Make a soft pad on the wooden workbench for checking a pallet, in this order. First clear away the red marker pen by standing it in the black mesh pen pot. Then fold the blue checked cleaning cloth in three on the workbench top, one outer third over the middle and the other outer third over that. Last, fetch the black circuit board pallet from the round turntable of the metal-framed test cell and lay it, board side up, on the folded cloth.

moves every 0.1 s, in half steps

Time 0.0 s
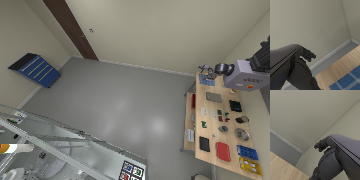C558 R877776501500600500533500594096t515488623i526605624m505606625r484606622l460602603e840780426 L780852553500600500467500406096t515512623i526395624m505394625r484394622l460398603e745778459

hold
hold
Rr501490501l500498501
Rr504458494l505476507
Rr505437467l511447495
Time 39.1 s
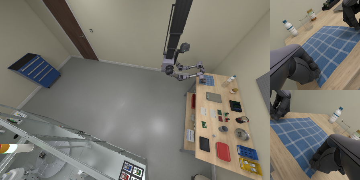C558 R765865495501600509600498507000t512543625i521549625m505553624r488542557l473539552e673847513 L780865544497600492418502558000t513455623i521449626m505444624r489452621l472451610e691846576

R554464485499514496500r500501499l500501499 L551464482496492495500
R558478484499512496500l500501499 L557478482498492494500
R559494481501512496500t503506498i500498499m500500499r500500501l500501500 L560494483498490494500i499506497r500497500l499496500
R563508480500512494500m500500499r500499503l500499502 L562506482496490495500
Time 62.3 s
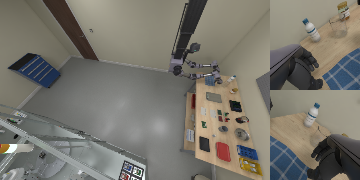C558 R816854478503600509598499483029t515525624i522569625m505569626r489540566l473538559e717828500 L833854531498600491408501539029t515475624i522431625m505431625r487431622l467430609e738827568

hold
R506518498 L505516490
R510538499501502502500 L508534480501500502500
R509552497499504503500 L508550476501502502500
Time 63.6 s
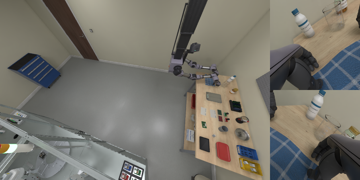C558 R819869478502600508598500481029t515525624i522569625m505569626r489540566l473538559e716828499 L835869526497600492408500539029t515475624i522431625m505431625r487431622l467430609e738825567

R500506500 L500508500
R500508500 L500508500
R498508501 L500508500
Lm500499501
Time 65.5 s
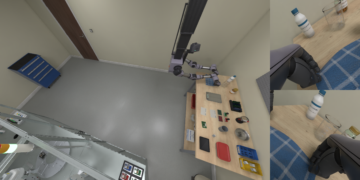C558 R819869478502600508598500481005t515535625i521555625m505555625r489540566l473538559e716828499 L835869526497600492408500539003t515464625i521445626m505447625r489448622l471449610e739824567

Rt500507499i500495500m500495500 Lt500493499i499507499m500505500r500505500
Rt500502499i499494499m500494500 L496510501t500493499m500505500
Rt500504499i500498499m500499499 Lt500497499i500503499m500501500
Rt500510497i500496499m500496498r500500499 Lt501491498i500504499m500503499
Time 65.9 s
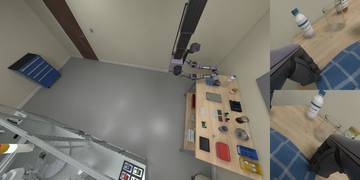C558 R819869478503600508598499481001t515535625i521551626m505552626r489540566l473538559e716828499 L836869526497600492408501539000t515463625i521450625m505450626r489453622l472452610e739824567

Rt501514496i500495498m500496497r500500497l500500497 Lt501486496i500506498m500504498
Rt501513496i499493498m500495498 Lt501485495
R496510501r500500497
Rr500500497l500500498
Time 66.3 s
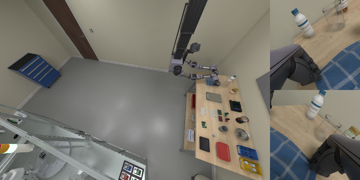C558 R819870478502600508598499481000t514539624i521552626m505551625r489540563l473538557e716828499 L836869526497600492408501539000t515461625i521450625m505450626r489453622l472452610e739824567

Rr500500497l500500498
Rr500500497l500500498
Rr500501497l500501498
R494504502r500501497l500501498 L494506502
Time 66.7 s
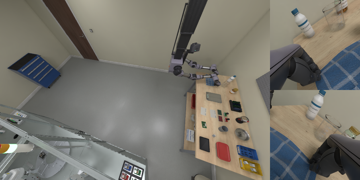C558 R819870478502600508598499481000t514538624i521551626m505551625r489540559l473538554e716828499 L836869526497600492408501539000t515461625i521450625m505450626r489453622l472452610e739824567

R492496503501498502500l500501498 L492496503501502502500
R492488503503496501500r500501498l500501498 L490488501499504503500
R494480502502496499500 L492480501498506501500
R496476501500496500500r500502499l500501499 L494478500
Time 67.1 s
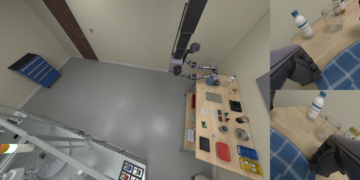C558 R818867478502600509599500483000t514539624i521551626m505551625r488542556l472539551e716829499 L834867526496600491409500542000t515461625i521450625m505450626r489453622l472452610e738826567

R493478505500494500500 L492480501500504500500
R495484504 L494486500
R496494501 L496494501
hold
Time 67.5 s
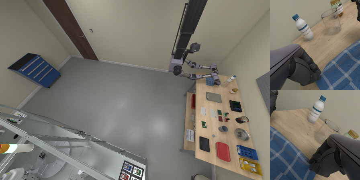C558 R817864479502600509599500485000t514539624i521551626m505551625r488543556l472540551e716829499 L833864527496600492410500543000t515461625i521450625m505450626r489453622l472452610e737827567

hold
hold
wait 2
R491484503502496499500 L492484501498504501500
R481470507503492501500 L482468504499508503500
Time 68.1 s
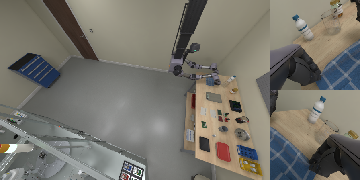C558 R816862479502599510599500487000t514539624i521551626m505551625r488543556l472540551e715830499 L832862527496599491411500545000t515461625i521450625m505450626r489453622l472452610e737827567

R468472511503490501500 L469470509499510503500
R457480516503490501500 L457480511498512501500
R448494516503490501500 L448494514497512503500
R450508514503488501500 L448506516497512503500
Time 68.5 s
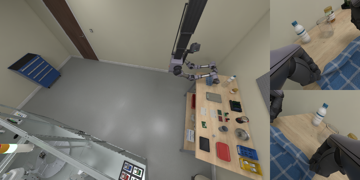C558 R807858482501599511600500494000t514539624i521551626m505551625r488543556l472540551e711837502 L823858529494599490414500552000t515461625i521450625m505450626r489453622l472452610e733835568

R455520512504488501500 L457520516499512503500
R461532510504488501500 L462532514499512503500
R472536506503488501500 L474538511499512503500
R485532501503490501500 L486534509499510503500
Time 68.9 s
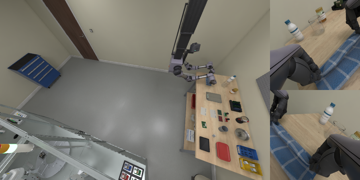C558 R799864484500599514600500503000t514539624i521551626m505551625r488543556l472540551e706845503 L815864532492599489419500559000t515461625i521450625m505450626r489453622l472452610e727843570

R496520499 L497520503
hold
hold
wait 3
Rt502507498i500497499m500500499r500499502l500500501 Lt501492497i500502499m500501499r500496500l499496500
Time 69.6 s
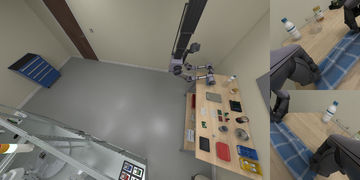C558 R798866484499599514600500505000t514539624i521551626m505551625r488543556l472540551e705846502 L815866532491599489421499561000t515461625i521450625m505450626r489453622l472452610e727844571

Rt501497499i501508500m500509500r500499505l500499504 Lt501503499i501491501m500491500r499488501l498489501
Rt501488500i502516500m500516501r500496507l501498506 Lt500513499i501485500m500484499r498478502l496481500
Rt500485500i502517500m500516501r500498508l500499505 Lt500515500m500484499r499484500l497486500
Ri501511499l500499504 Li501488499m500490500l499493499
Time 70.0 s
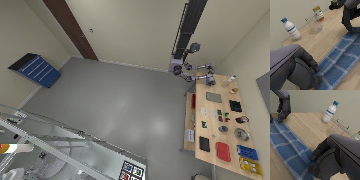C558 R798866484499599514600500505021t515529624i522565626m505565625r489539563l473538557e705846502 L815866532491599489421499561018t515471624i522440626m505435625r488434623l468435610e727844571

Rt500496500l500499503 Li501492499r500497499l499495499
hold
Rl500500501 Li500498500
hold
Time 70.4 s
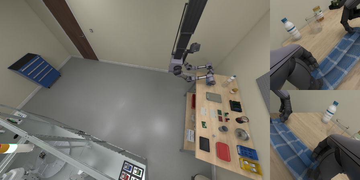C558 R798866484499599514600500505029t515525624i522569625m505569625r489540566l473537560e705846502 L815866532491599489421499561029t515475624i522431625m505431625r487431622l467430609e727844571

hold
R494500502498500511500 L494500500505500509500
R489498506499500526500 L486500503516498520500
R484498508498500530500 L482498504520498525500
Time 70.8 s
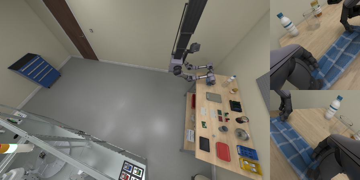C558 R797866485490598514599510505029t515525624i522569625m505569625r489540566l473537560e707843502 L813866533484599494421490560029t515475624i522431625m505431625r487431622l467430609e729841569

R476500509497500529500 L476500504519500523500
R466502512499500522500 L465502508512500517500
R464500513 L463500509
R472478504499498498500 L475478513499500498500
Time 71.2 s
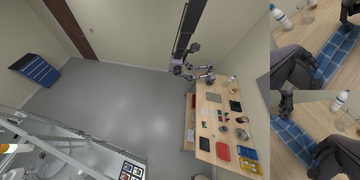C558 R790866487476596513597524505029t515525624i522569625m505569625r489540566l473537560e708842504 L806866535473596503422476558029t515475624i522431625m505431625r487431622l467430609e728840567

R485450493499498490500 L493450515495500491500
R492438473498504484500 L508438527493498486500
R486446456496508482500 L513446542492494484500
R480460450496510482500 L513460553494490483500
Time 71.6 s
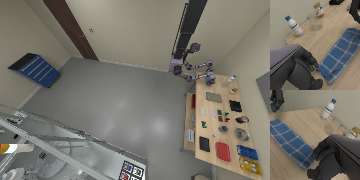C558 R787855482487598511599513502029t515525624i522569625m505569625r489540566l473537560e706844503 L807855541483598497419487557029t515475624i522431625m505431625r487431622l467430609e728842570

R482472451496510482500 L513472553494490483500
R487480458496508484500 L511482543495492485500
R489488468496506489500 L509488531495494487500
R493494481497504492500 L506494517497496492500
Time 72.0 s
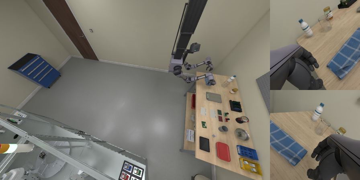C558 R784850472500600509600501495029t515525624i522569625m505569625r489540566l473537560e703848498 L810850550495600492415500552029t515475624i522432625m505431625r487431622l467430609e727847575

L503498508
hold
L500500500
R500500500t500498500i500502500m500501500
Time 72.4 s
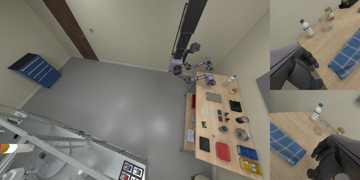C558 R784850472501600509600500495029t515525624i522569625m505569625r489540566l473537560e702848497 L810850551495600492414500552029t515475624i522431625m505431625r487431622l467430609e727847576

R494500483500504500500t500495500i500505500m500505500 L496498508500498500500
R486498460498508501500t500492500i501508500m500508500 L492498518501494497500
R478498438498510501500t500492500i501507500m500507500 L486498526501492496500
R471498419498514501500t500495500 L480496533501490496500
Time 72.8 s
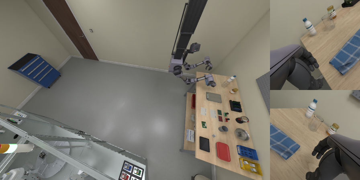C558 R780850461501600508599500488046t515517624i523577625m505577625r489540566l473537560e700849491 L808849555498600492412502548029t515475624i522431625m505431625r487431622l467430609e725849577

R468500410499518503500 L478494540500488494500
R466498406498518501500 L476494545500486494500
R466498404498518501500 L473494550502486493500
R465498402498518501500 L472492553502486493500
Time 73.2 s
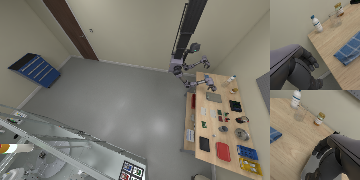C558 R773849441501600506597501475048t515516624i523578625m505578625r489540566l473537560e694850475 L802848566505600493408507538029t515475624i522431625m505431625r487431622l467430609e721855581

R465498402496518501500 L473492554501484491500
R466498404496520501500 L471492555501484491500
R466498406498520501500 L470494553500484494500
R467498401498518501500 L472494553500484494500
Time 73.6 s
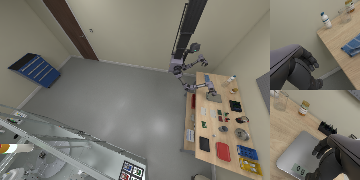C558 R766849419501600505592501461048t515515624i523578625m505578625r489540566l473537560e687848459 L796846578512599494405513527029t515475624i522431625m505431625r487431622l467430609e716861587

R466498400496518501500 L472494553502484493500
R465496402496518501500 L473492554502484493500
R466498404498518501500 L473492554501486491500
R466498404496520499500 L472492553501486491500
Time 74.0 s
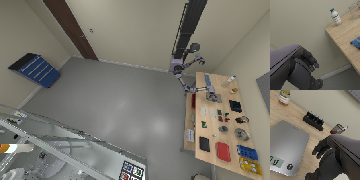C558 R758848398500600503586501449048t515515624i523578625m505578625r489540566l473537560e680843447 L791844589519598496403520516029t515475624i522432625m505431625r487431622l467430609e711865596

R465498402496520499500 L473494548502486493500
R468496405496518501500 L477496542501486496500
R469496409496518501500 L482494538501488496500
R470498417496516501500 L484494533501490496500
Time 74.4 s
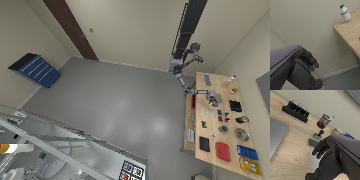C558 R751848377500600501578501438048t515515624i523578625m505578625r489540566l473537560e676836439 L786843598524597498403524506029t515475624i522431625m505431625r487431622l467430609e707868605

R477500436498512501500 L486496526501492496500
R483500453497510499500 L488498519
R491498474 L496500512502498499500
L499500504500498500500
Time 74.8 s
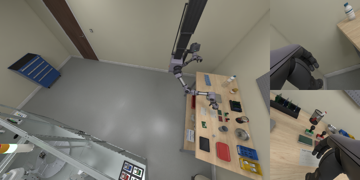C558 R748847368500600500575500433048t515515624i523578625m505578625r489540566l473537560e675832435 L784842602526597500403526503029t515475624i522431625m505431625r487431622l467430609e705869611

R502500499 L500500500
hold
hold
B499499499
B497496498
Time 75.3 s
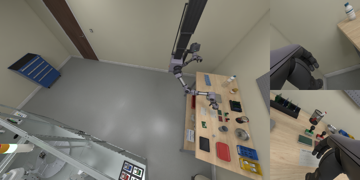C558 R748847368500600500575500433048t515515624i523578625m505578625r489540566l473537560e675832435 L784842602526597499403526503029t515475624i522431625m505431625r487431622l467430609e705869611

B495493496
B494490494
B491486492
B489483490
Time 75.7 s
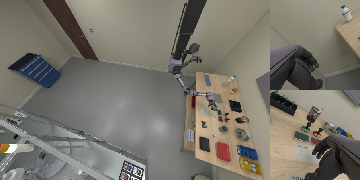C558 R741847364500600500573500432048t515515624i523578625m505578625r489540566l473537560e669832432 L781842596525597499403525505029t515475624i522431625m505431625r487431622l467430609e702869607

B487480488
B485477486
B483475485
B481472483
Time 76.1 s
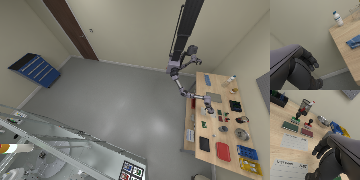C558 R723847352500600500571500429048t515515624i523578625m505578625r489540566l473537560e655832424 L773842583525597498404525508029t515475624i522431625m505431625r487431622l467430609e695869597

B479469481
B477467480
B476464478
B474462477
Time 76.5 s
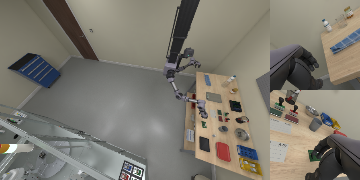C558 R700847339500600500567500425048t515515624i523578625m505578625r489540566l473537560e633832412 L762842567525597496404525514029t515475624i522431625m505431625r487431622l467430609e683869582

B473459475
B471457474
B468454472
B467452471
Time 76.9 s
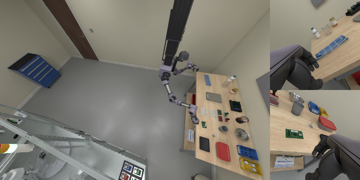C558 R661847319500600500560500420048t515515624i523578625m505578625r489540566l473537560e603832400 L743842541525597494406525522029t515475624i522431625m505431625r487431622l467430609e667869565

B466450470
B464448468
B464447468
B462445467
